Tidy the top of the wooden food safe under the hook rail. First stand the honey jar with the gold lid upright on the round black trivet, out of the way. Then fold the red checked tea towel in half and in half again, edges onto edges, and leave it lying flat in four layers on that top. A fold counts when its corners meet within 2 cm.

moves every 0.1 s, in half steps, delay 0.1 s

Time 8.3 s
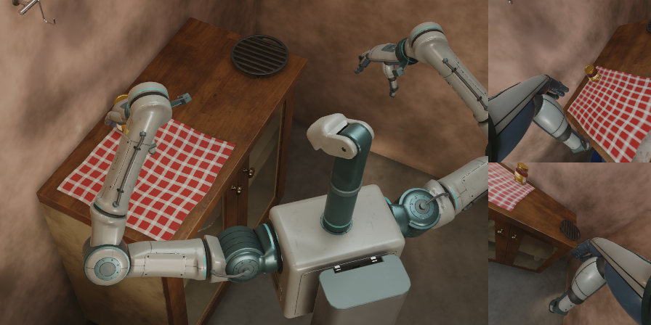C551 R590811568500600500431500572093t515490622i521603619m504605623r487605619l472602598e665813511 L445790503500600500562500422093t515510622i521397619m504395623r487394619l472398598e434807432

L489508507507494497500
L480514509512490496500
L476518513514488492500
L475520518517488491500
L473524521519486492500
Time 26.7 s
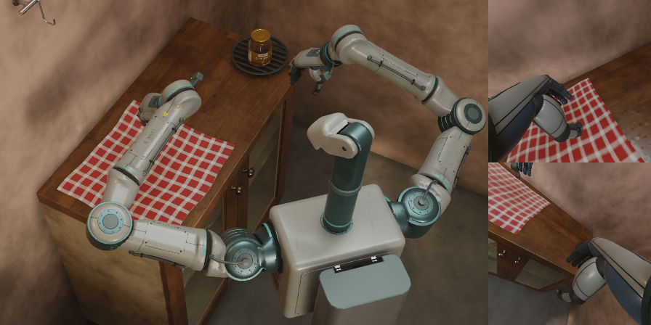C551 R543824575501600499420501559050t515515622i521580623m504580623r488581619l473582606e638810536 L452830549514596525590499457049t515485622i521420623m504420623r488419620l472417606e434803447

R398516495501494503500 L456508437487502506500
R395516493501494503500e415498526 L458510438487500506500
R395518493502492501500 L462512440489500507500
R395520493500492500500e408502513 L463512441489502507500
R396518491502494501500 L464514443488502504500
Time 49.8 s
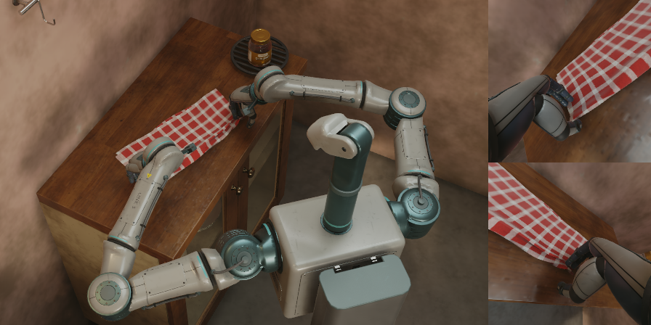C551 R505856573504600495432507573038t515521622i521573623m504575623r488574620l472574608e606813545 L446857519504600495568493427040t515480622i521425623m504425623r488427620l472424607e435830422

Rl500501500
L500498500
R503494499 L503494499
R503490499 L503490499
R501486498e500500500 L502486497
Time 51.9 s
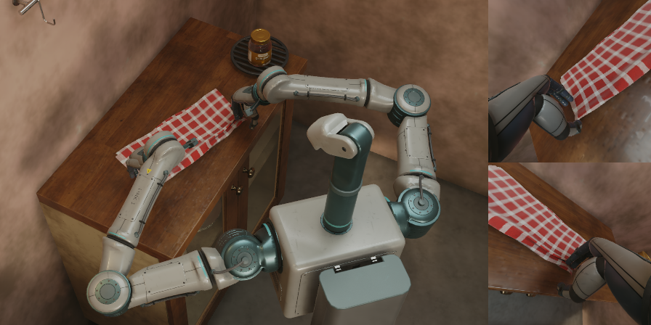C551 R506852568504600495432507573040t515520622i521574623m504575623r488576619l473577607e608811545 L447850518504600495568493427040t515480622i521425623m504425623r487425619l472423607e435829423

R500516496
R499516497
R499516497
R500514500
R500512500
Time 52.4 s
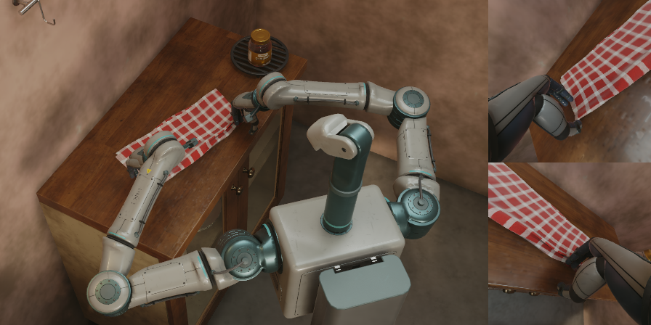C551 R506856567504600495432507573040t515520622i521574623m504575623r488576619l473577607e608812545 L447850518504600495568493427040t515480622i521425623m504425623r487425619l472423607e435829423

R500508500
hold
hold
R501500498
R505500496
R506500494
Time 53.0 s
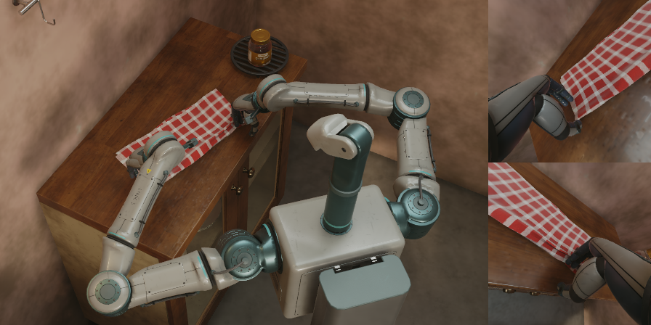C551 R506857567504600495432507573040t515520622i521575623m504575623r488576619l473577607e609813545 L447850518504600495568493427040t515480622i521425623m504425623r487425619l472423607e435829423

R507500492
R507500492
R509500493
R506500494
R505500496
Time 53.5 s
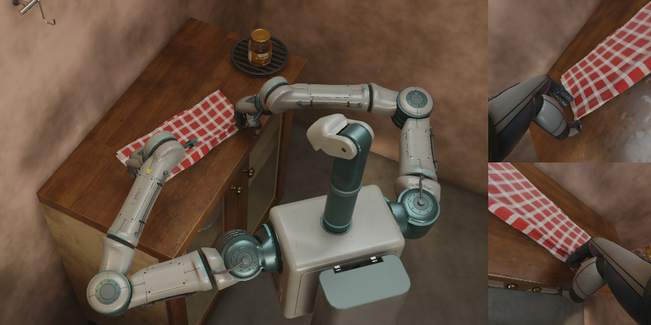C551 R508857565504600495432507573040t515520622i521575623m504575623r488576619l473577607e611812545 L447850518504600495568493427040t515480622i521425623m504425623r487425619l472423607e435829423

hold
hold
hold
L498496511500508500500
L495492520500514500500
L495490527500518500500
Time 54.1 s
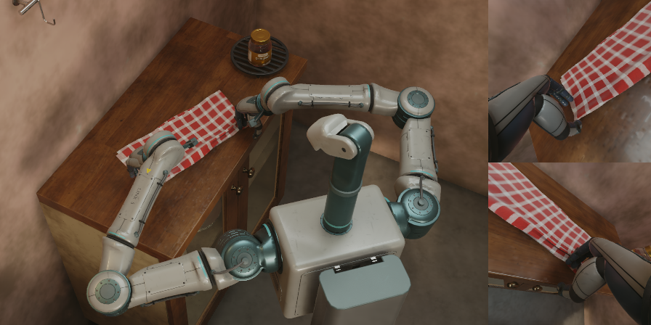C551 R509857565504600495432507573040t515520622i521575623m504575623r488576619l473577607e611812545 L447850519504600495566493425040t515480622i521425623m504425623r487425619l472423607e435829424

L497488528501520498500
L498488531503522499500
L498488534502522501500
L501488538502524501500
L501488540503526499500
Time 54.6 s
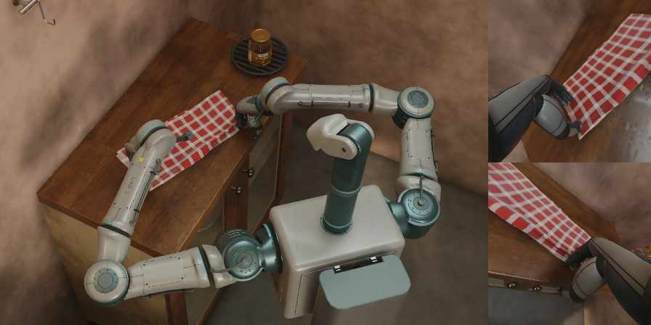C551 R509857565504600495432507573040t515520622i521575623m504575623r488576619l473577607e611812545 L446847527504600494551493414040t515480622i521425623m504425623r487425619l472423607e433824428

L501490540503528499500
L504490540503528499500
L508492542503530499500
L508494545503530499500
L508496545502530501500
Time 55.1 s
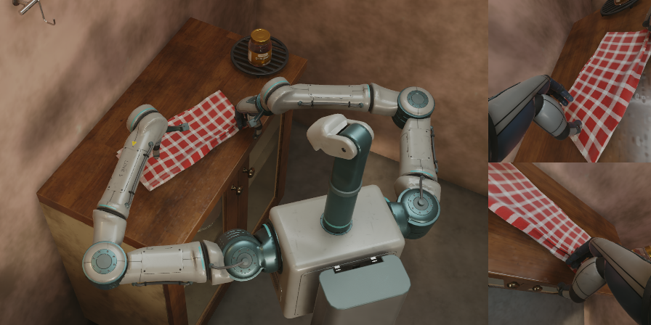C551 R509857565504600495432507573040t515520622i521575623m504575623r488576619l473577607e611812545 L447844540503600495523495403040t515480622i521425623m504425623r487425619l472423607e432816437

L511496544503532499500
L513496545503534499500
L515498544503532499500
L519500546503532499500
L521502547503534499500
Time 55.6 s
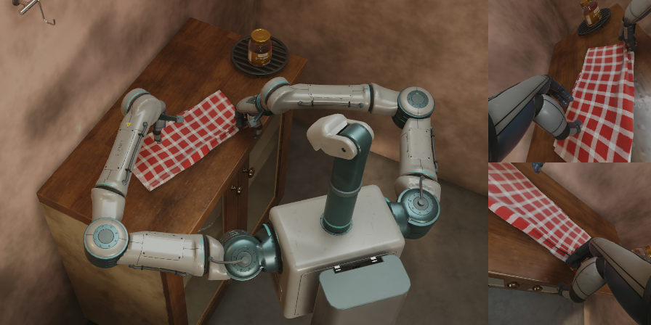C551 R509857565504600495432507573040t515520622i521575623m504575623r488576619l473577607e611812545 L451843552501600496492496400040t515480622i521425623m504425623r487425619l472423607e433809447

L525504548503534499500
L529504548503532499500
L533504546503532499500
L538504546504532500500
L537506543502532501500
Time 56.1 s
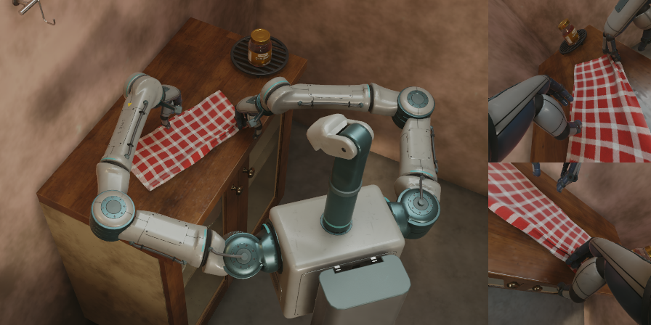C551 R509857565504600495432507573040t515520622i521575623m504575623r488576619l473577607e611812545 L458844564501600497464498407040t515480622i521425623m504425623r487425619l472423607e435805459

L538506542502532501500
L536508540503530499500
L537508539503528499500
L537510536503528499500
L536510533503526499500
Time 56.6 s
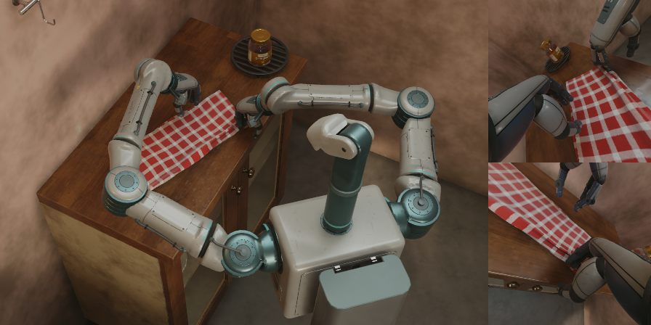C551 R509857565504600495432507573040t515520622i521575623m504575623r488576619l473577607e611812545 L468846575500600499439499421040t515480622i521425623m504425623r487425619l472423607e440803474

L534512530500522500500
L533512527500520500500
L531518523502512501500
L530528520
L526532518e508516519
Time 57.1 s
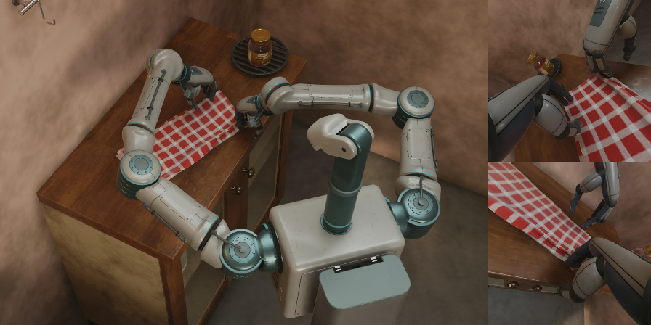C551 R509857565504600495432507573040t515520622i521575623m504575623r488576619l473577607e611812545 L478849583500600500424500435040t515480622i521425623m504425623r487425619l472423607e446805485

Re499506502 L523532516
L515522509
L505514503
L500512500
L498512499
